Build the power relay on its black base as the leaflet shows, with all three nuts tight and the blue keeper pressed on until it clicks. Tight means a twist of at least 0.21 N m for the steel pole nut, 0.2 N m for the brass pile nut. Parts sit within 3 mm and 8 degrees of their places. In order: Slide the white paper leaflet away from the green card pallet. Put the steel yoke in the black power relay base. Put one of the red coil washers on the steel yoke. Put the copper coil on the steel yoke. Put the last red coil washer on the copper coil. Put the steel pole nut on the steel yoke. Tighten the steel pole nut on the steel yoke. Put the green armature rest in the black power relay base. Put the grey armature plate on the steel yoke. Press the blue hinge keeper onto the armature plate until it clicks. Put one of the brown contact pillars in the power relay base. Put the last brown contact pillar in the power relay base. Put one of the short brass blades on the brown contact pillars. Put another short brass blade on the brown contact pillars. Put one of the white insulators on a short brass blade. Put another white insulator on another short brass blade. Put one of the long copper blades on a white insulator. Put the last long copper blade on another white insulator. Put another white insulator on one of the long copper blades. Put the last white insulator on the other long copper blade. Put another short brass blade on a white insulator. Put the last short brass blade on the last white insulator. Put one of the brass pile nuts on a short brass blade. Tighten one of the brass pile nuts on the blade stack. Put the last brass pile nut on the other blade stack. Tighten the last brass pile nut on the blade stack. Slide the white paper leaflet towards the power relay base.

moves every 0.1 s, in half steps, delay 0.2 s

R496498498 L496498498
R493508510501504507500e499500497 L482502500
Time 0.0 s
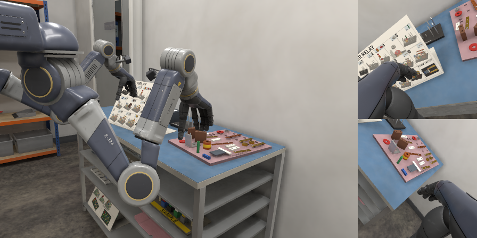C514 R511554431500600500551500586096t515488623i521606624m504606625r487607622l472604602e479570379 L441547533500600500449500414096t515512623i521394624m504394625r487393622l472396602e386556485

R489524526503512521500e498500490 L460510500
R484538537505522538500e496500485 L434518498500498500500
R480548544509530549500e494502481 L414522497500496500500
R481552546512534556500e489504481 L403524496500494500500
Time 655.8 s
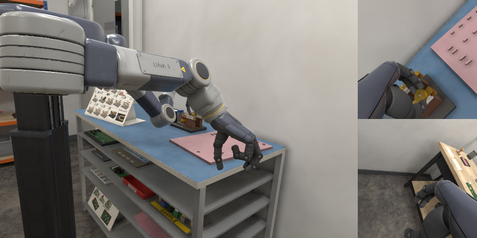C514 R535562388501600500600499497049t515514625i524579626m506578625r490540566l479540560e458501329 L522578595500600500403500474017t516468623i524436625m505436625r491460563l479461556e484563529

L497496499499564498500t502471487i497514495m501515493r500500497l500500498
Lt501476491i497511497m502512495r500500497l500500498
Lt500481493i498509497m502510496l500499498
Lt500485495i498507498m501508497r499499498l500499498
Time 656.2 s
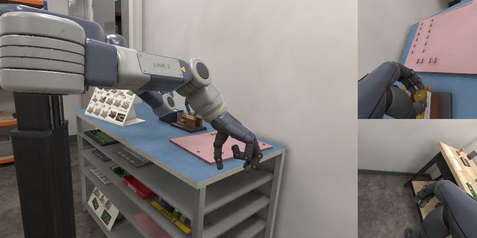C514 R536562388501600499600499497049t515514625i524579626m506578625r490540566l479540560e458501329 L522578595501600499406502534016t516468623i524437625m504437625r491460560l479460554e483556541

Lt500490497i499505498m500506497
L497498499500494500500t500496499i500502500m500502499r500500501l500501500
L497498499500482500500t501500500i500499500m499500500l500501501
L499498498501442502500t500501500i500498500m500498500
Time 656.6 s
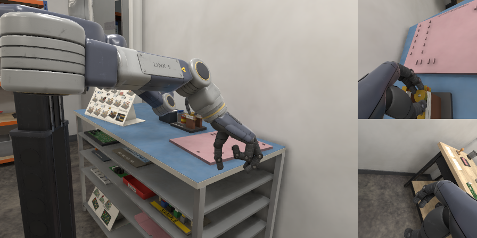C514 R536562388501600499600499497049t515514625i524579626m506578625r490540566l479540560e458501329 L522577595502600499405502532018t515469624i524436625m505436625r490460558l479460552e483557540

L501500497501404502500t501503500i499497500m500497500e510542418
L498500497500388500500t501503500i500496500m500496500
L498498497500384500500t500507500i500494500m500495500r500500502l500500503
L499498498501382502500i500497500m501496500r500500504
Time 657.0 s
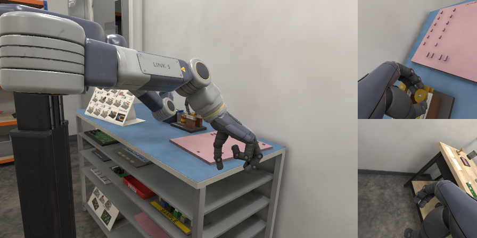C514 R535562388501600499600499497049t515514625i524579626m506578625r490540566l479540560e458501329 L522578595501600500402501482024t515472624i524433625m505433625r491460559l478460553e484564526

L500500500501382502500t499504500l501501503
L500500500503384501500i499500500l501501503e518494442
L500498500503392501500r500500502
L500496500503432501500r500500502
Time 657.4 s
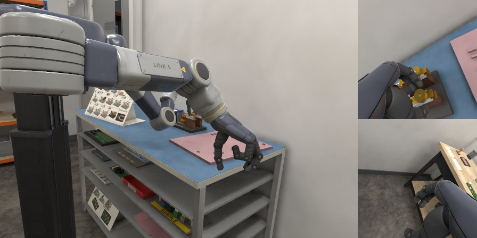C514 R536562388501600500600499497049t515514625i524579626m506578625r490540566l479540560e458501329 L522578594500600500453500412034t515478624i524429625m506429625r491460563l479461556e485567511

Ll500500501
Lr499500502l500500501
hold
Ll500499501
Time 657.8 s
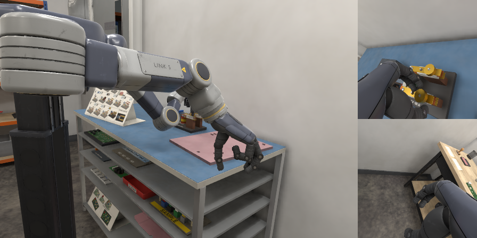C514 R536562388501600500600499497049t515514625i524579626m506578625r490540566l479540560e458501329 L523577594500600502492502400034t515478624i523429625m506429625r491460565l479462558e488565508

hold
L500500500500502500500t500496500i500504500m500505500
L498500501500506500500
L498498501500512500500i500504500m500505500
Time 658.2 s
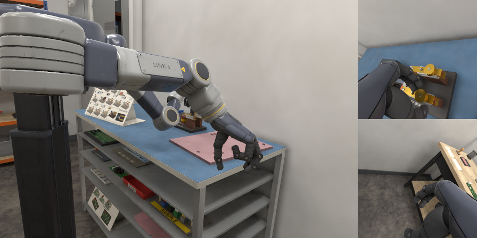C514 R536562388501600500600499497049t515514625i524579626m506578625r490540566l479540560e458501329 L523577594500600502491502400033t515477624i523430625m506429625r490460566l479461559e488565508

L497498499500520500500t500497501i500504500m500505500
L497500499500544500500i500504500
L497500499500580500500t500497500m500501500
L497500499497602499500t500497499i500502500m500503499
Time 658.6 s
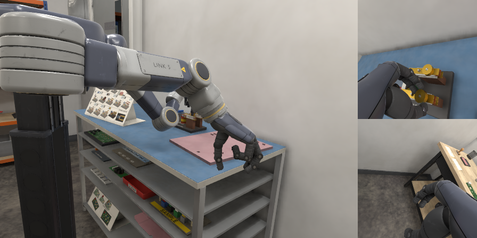C514 R536562388501600500600499497049t515514625i524579626m506578625r490540566l479540560e458501329 L523577595500600502472502404023t515473625i523434625m506435626r490460566l479461560e486567509

L496500501499610498500t501488496i499505498m500507497r500499498l500500498
L496498501499612498500t501480493i499510496m500511495r500500497
L497498499499612498500t502478492i498513496m500511495l501500497
L499498498499610498500t502475490i498515495m499513494r500500497
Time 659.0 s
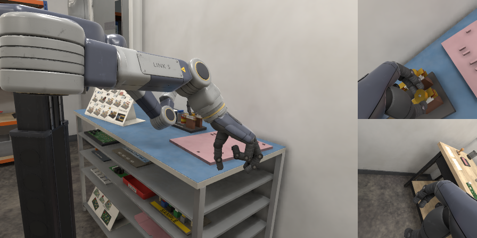C514 R536562388501600500600499497049t515514625i524579626m506578625r490540566l479540560e458501329 L522578595500600500407500464018t515469623i524435625m506437625r490460564l478461558e484566522

L497496499499610498500t503472489i498516495m499514494r500500497l501499498e499450588
L497496499499586498500l501500498
L497496499501540497500t503475490i498515495m500512495r500500497l500500498
L496496498t502478492i498513496m500510496l500500498
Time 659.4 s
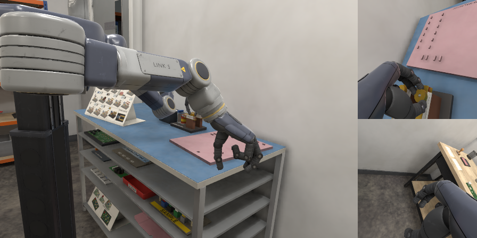C514 R536562388501600499600499497049t515514625i524579626m506578625r490540566l479540560e458501329 L522578595501600499405501533017t515469623i524436625m506438625r490460561l479460555e484557540

Lt501485495i498508497m500507497r500499497l500500498
Lt501490497i499506498m500505498r500499497l500499498
L496498498500496500500t501494499i500503499m500503499r500500499l500500499
L496496498500492500500t500499500i500501500m500501500r500501502l500500501
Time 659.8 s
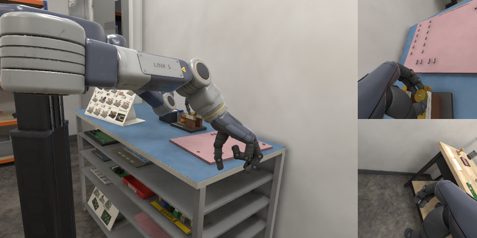C514 R536562388501600500600499497049t515514625i524579626m506578625r490540566l479540560e458501329 L522578595502600500406502533018t515469624i523435625m506437625r490459558l478460553e483556540

L498498497500464500500t500501500i500499500m500499500r500500502
L498498497500420500500t500502500i500498500m500498500r500500501
L498498497501394502500t501503500i500496500m500497500
L499500496501386502500t501505500i500494500m500494499r500500502l500500501e505538407
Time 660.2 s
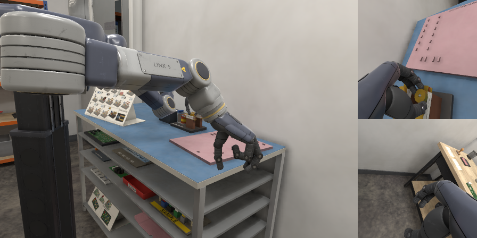C514 R535562388501600499600499497049t515514625i524579626m506578625r490540566l479540560e458501329 L522578595502600500400502503022t514472624i524434625m506435626r490460560l478460554e484561533

L501500497500384500500t500505500i500496500m500494499r500499503l500500503
L500498500500382500500m500496500r500500504
L498498501501382502500t500502500r500499503l500500503
L500498500501384502500r500500502
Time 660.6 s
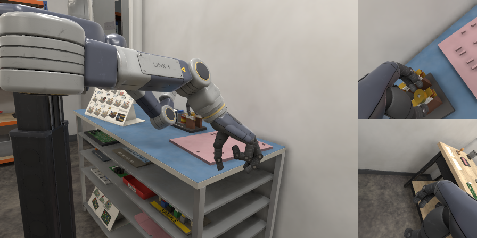C514 R536562388501600500600499497049t515514625i524579626m506578625r490540566l479540560e458501329 L522578594501600500435501424033t515477624i524429625m506429625r490460562l478460556e484567515

L500498500503410501500r500500502
L501496502503458501500l501500501
L498498501501490502500r500500502
hold
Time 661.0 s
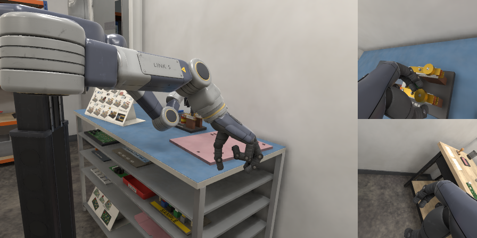C514 R536562388501600500600499497049t515514625i524579626m506578625r490540566l479540560e458501329 L523577595500600501492501400034t515477624i524429625m506429625r490460565l478460558e487565509

Ll500501501
L500500500500502500500t500496500i500505500m500505500
L499500498500506500500
L497500499500512500500m500505500
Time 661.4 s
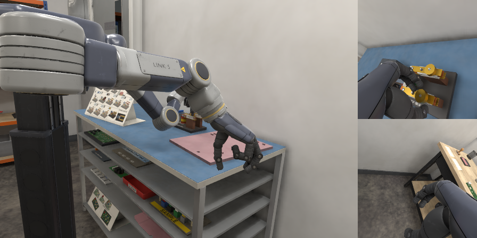C514 R535562388501600500600499497049t515514625i524579626m506578625r490540566l479540560e458501329 L523577595500600501491501400030t515476624i524431625m506431625r490460566l479461559e487565509

L496498501500520500500t500497500i500505500m500505500
L496500501500546500500t500497500
L496500501500580500500
L496500501499602498500t500501500i500502499m500501499
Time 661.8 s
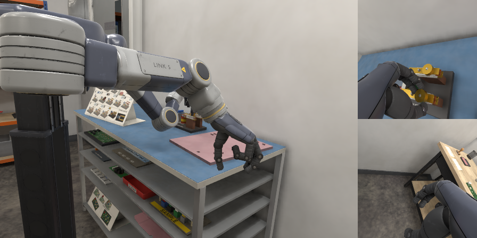C514 R536562388501600500600499497049t515514625i524579626m506578625r490540566l479540560e458501329 L523577595500600502472502404023t515472624i524434626m506435626r490460566l478461559e486567510

L497500499499610498500t500494498i499506498m500504498r500500499l501500499e498490557
L499498498500612500500t501483495i498511497m500509496r500500497l501500497
L499498498500612500500t503472490i497516495m500515494
L497498499499612498500t504467485i497519493m500517492r500500497
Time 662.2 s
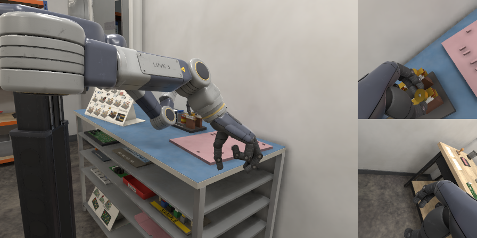C514 R535562388501600500600499497049t515514625i524579626m506578625r490540566l479540560e458501329 L522578595500600501411501454019t515470623i524435625m506437625r490460565l479461558e484566521

L497498499499612498500t504469487m500515493r500500497l501500498
L496496498499586498500t503471488i498517494l501499498
L495496496499540498500t503476491i498515495m499513495r500500497l500499498
L495496496t502480493i498512496m499511496r500500497l500500498
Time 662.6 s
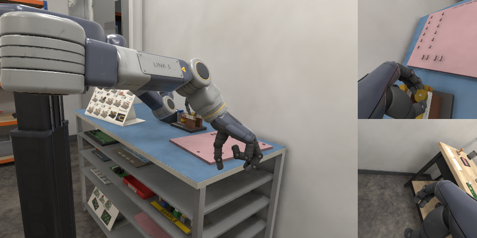C514 R536562388501600499600499497049t515514625i524579626m506578625r490540566l479540560e458501329 L522578595501600500405501530017t515469623i524436625m507438625r490460562l479461555e483557540

Lt502485495i498510497m499508497l500500498
Lt502489497i498508498m499506497r500499497l500499498
L496498498500500500500t502491498i498507499m500506498l500499498
Lm500506498
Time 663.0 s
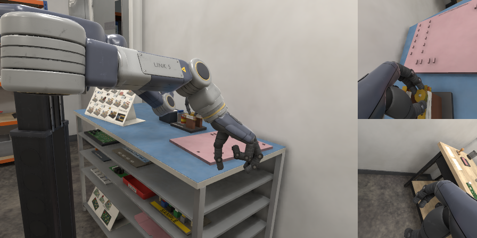C514 R536562388501600500600499497049t515514625i524579626m506578625r490540566l479540560e458501329 L522578595502600500406502534018t514469623i524436625m506437625r491460559l479460553e483557541

Li499507498r499499499l500499499
L496498498r499499499
L496498498500496500500t501494499i500505499m500504499r500499499
L496498498498490501500t500499500i500501500m500501500r501500500l500501500
L496498498499470503500t500501500i499498500m500499500r501501501
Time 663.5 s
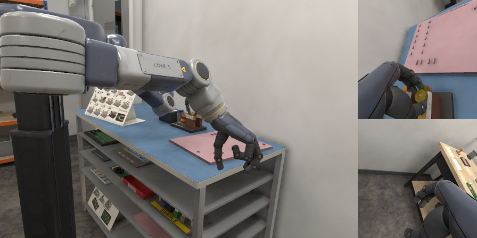C514 R536562388501600499600499497049t515514625i524579626m506578625r490540566l479540560e458501329 L523578595502600500406502534019t515470624i524436626m506437626r490458557l478458551e483557541

L496498498499428503500t500502500i499497500m500497500
L497500495500396500500t501504500i499496500m500497500
L499500496500384500500t501506500i500493500m500494499r500500501l501500501
L499498498500384500500m500494499r499500503l500500503e504532410
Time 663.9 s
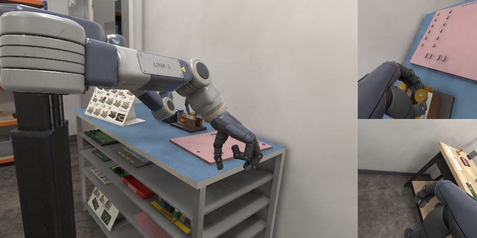C514 R535562388501600499600499497049t515514625i524579626m506578625r490540566l479540560e458501329 L522578595501600500403501475026t514473624i523432626m506433626r491459557l478460551e483563530

L499498498501384502500i500497499r499501504l500501503
L499498498501384502500i500500499m500498500l500501506
L500498500501384502500r500499504
L501498502503402501500i500501500m500501500r500499504
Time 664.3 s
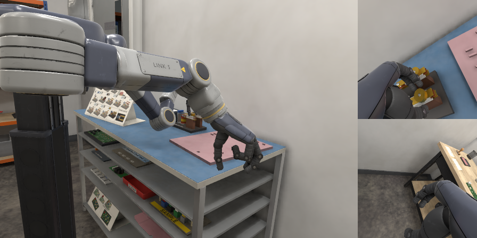C514 R536562388501600500600499497049t515514625i524579626m506578625r490540566l479540560e458501329 L522578594501600500449501414035t515478624i523428625m506428625r490460561l478461555e484568513

L501496502503446501500
Ll500500501
Lr500501501
Lr500501501
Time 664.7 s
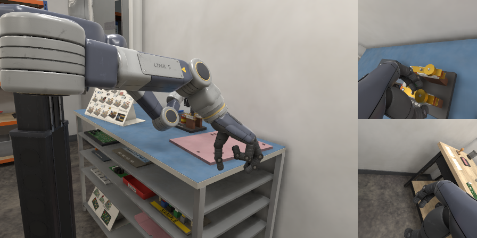C514 R536562388501600500600499497049t515514625i524579626m506578625r490540566l479540560e458501329 L523577595500600501492501400034t515478624i523429625m506429625r490459565l478461558e487566509

L500500500501502502500t500495500i500505500m500505500l501500501
L500500500501506502500
L499500498500512500500i500505500m500505500
L497500499499518498500t500496500i500505500m500505500
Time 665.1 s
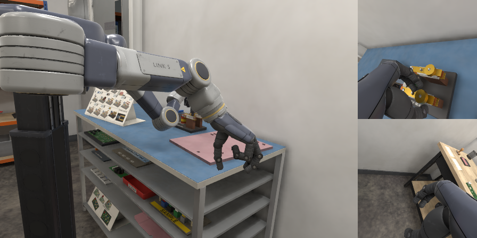C514 R536562388501600500600499497049t515514625i524579626m506578625r490540566l479540560e458501329 L523577595500600502489502401026t515474624i523433625m506433625r490460566l479461560e487566509

L496500501500538500500t500496500
L497500499500572500500t501494499i500503499m500503499l500500499
L497500499499598498500t502481494i499509497m500508496r500499498l500500498
L497500499499610498500t503470487i498516494m499514493r500500497l500500497
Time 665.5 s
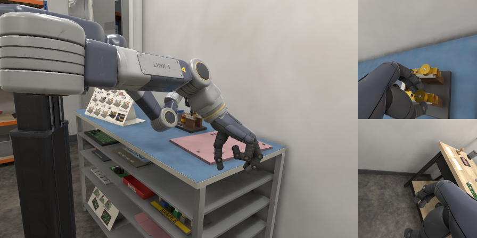C514 R536562388501600500600499497049t515514625i524579626m506578625r490540566l479540560e458501329 L523578595500600501450501413021t515471624i524435625m506436625r490460566l479461559e484568511

L497500499500612500500t503473489i498515495m499513494
L498498501500612500500i497516495m500514495r500500497l501500497e504468577
L498496501499610498500t501475490r500500497
L500496500501610497500t500477491i497514495m501512495l501499498
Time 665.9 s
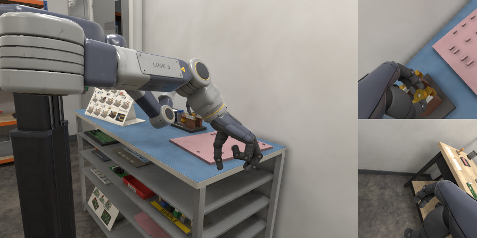C514 R535562388501600500600499497049t515514625i524579626m506578625r490540566l479540560e458501329 L522578595500600501404500470016t517468623i524436625m505437624r490460563l479461557e483565526

L497496499501594497500t500480493i498512496m500510496r500500497l500500498
L497496499499550498500t499484495i498509497m500507497l500500498
Lt498488497i499507498m500506498r500499497l500500498
Lt498491497i499506498m500504498l500499498
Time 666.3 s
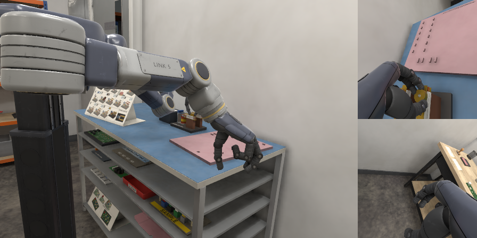C514 R536562388501600499600499497049t515514625i524579626m506578625r490540566l479540560e458501329 L522578595501600499406501534017t517469624i524436625m506437625r490460559l479460553e482557541

Lt498492498i499505499m501504499
Lt498493498m501503499r499499498
Lt499490497i498506498m501505498l500499499
L497496499r499499499
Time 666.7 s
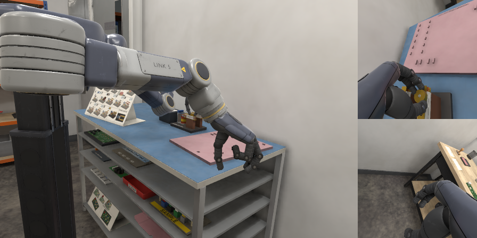C514 R536562388501600500600499497049t515514625i524579626m506578625r490540566l479540560e458501329 L522578595501600499406502534019t516470624i525436625m506436625r490459557l479459552e482557541

Lt499491497m500505498r500498499l500499499
Lt499490497
Lt499487497i498508498m500506498
Lt500484495i498510497m500508497
Lt500486496i498508498m500507497
L497496499502496499500t500495498i499504499m500503499
L497496499502488499500t500501500i500499500m500499500
L499496498500452500500t500503500i500498500m500498500
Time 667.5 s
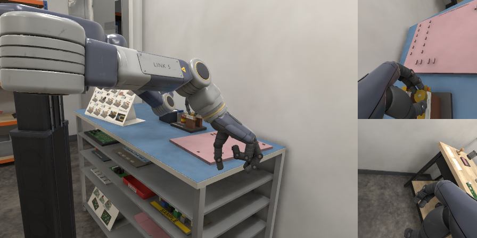C514 R536562388501600499600499497049t515514625i524579626m506578625r490540566l479540560e458501329 L522578595502600500405502532019t515469624i524436626m506436625r490457556l478458551e482557540

L498498497498410501500t500503500i500497500m500497500e511538427
L497498495500390500500t500504500i500496500m500496500
L499498496501384502500t500505500i500495500m500494500r500502504l500501503
L501500497501384502500r500501504
